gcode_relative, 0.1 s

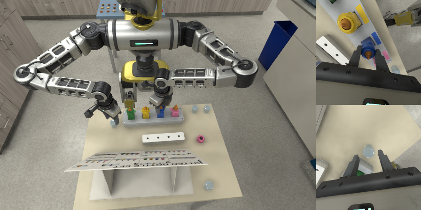R 301 -171 901, 1 0 -100, -61 -80 0, 50. L 270 68 933, -1 0 -100, -72 70 1, 35. Base. Camera 747 8 1614, -59 6 -81, 7 100 2

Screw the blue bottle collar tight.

T2 G91 G1 X-0.8 Y0.3 Z-0.3 A0.0 B-0.4 C-12.0 S26.1
